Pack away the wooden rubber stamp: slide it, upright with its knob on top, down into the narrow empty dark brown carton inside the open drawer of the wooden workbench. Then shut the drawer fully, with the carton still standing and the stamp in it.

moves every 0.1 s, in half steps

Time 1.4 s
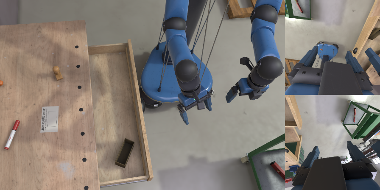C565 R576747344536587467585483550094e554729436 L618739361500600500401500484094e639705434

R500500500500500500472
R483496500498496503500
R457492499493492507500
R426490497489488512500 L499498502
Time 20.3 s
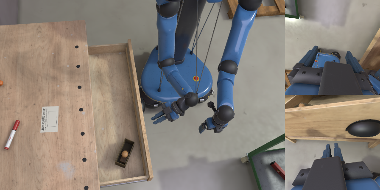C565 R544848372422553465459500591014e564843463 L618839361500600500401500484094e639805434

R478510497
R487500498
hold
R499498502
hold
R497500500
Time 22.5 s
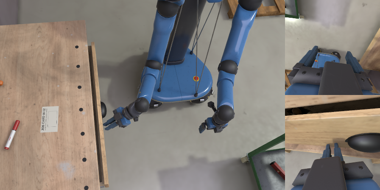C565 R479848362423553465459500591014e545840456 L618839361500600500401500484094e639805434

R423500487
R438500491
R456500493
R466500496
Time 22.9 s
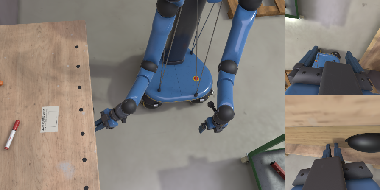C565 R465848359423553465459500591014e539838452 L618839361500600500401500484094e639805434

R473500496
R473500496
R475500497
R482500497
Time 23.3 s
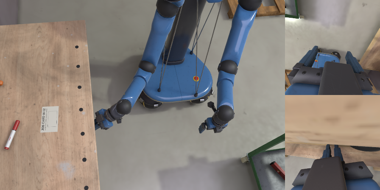C565 R459848359423553465459500591014e536836450 L618839361500600500401500484094e639805434

hold
R494498498
hold
hold
R490498497
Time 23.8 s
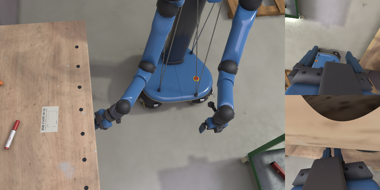C565 R459848359423553466459500591014e536836450 L618839361500600500401500484094e639805434

R485498497
R483498496
L498500499
hold
hold
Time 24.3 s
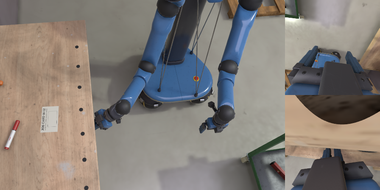C565 R459848359423554466460500592014e536836449 L619839361500600500401500484094e639805434

R504498501 L496498499
R529498504500498500540 L497498500
R559498510500500500540
R578490514500500500540 L503500502
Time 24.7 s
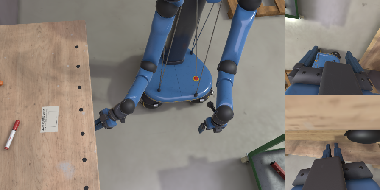C565 R467848360423553466460500592019e538838452 L618839361500600500401500484094e639805434

R587478512500500500540 L504500501
R582470512500500500540
R569470510500500500540 L500500500
R552474510500500500540 L497500500
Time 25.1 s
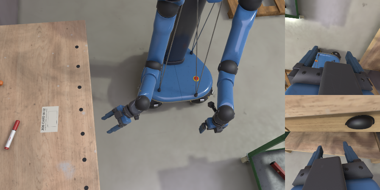C565 R484841362423553465459501591075e545840455 L618839361500600500401500484094e639805434

R537482507
R525488506
R512494504 L500498500
hold
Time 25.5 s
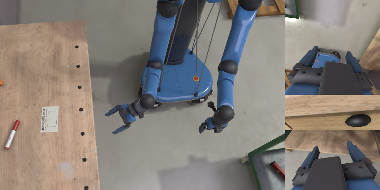C565 R488839364423553465459501591094e547841455 L618839361500600500401500484094e639805434

hold
hold
hold
hold
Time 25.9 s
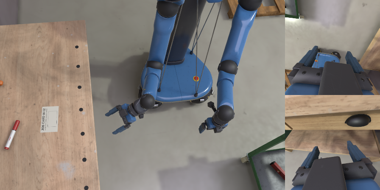C565 R488839363423553465459500591094e547840455 L618839361500600500401500484094e639805434

hold
hold
hold
hold
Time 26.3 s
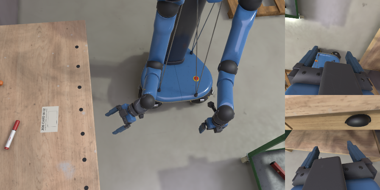C565 R488839363423553465459500591094e547840455 L618839361500600500401500484094e639805434

done
